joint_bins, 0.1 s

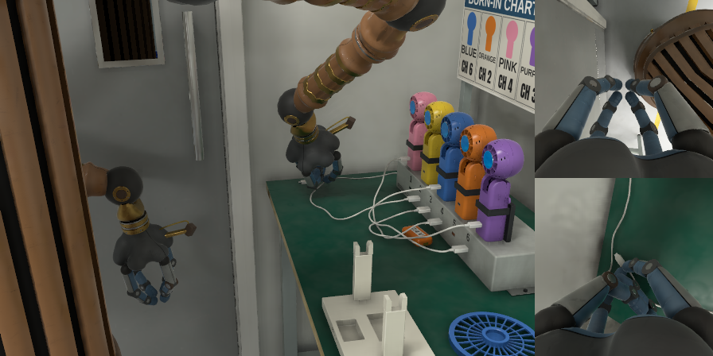R joints -8 82 -126 80 40 -47 -84, 687 265 834, 52 27 -81, -72 -37 -58, 0, tips 0 35 115, 8 2 177, -1 -7 140, -8 2 177. L joints -34 -54 11 127 5 -66 137, 205 281 670, 16 0 -99, 34 -94 6, 16, tips 0 18 179, 18 0 178, 0 -18 179, -17 0 178. Torso joints 424. Base. Camera -193 -755 1386, 53 76 -38, 81 -58 -4

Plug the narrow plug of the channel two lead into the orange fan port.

128 128 128 129 128 126 129 0 128 128 128 128 128 128 128 128 128 129 128 128 128 128 128 128 128 128 128 21 128 128 128 128 128 128 128 128 128 128 128 128 128 128 128 128
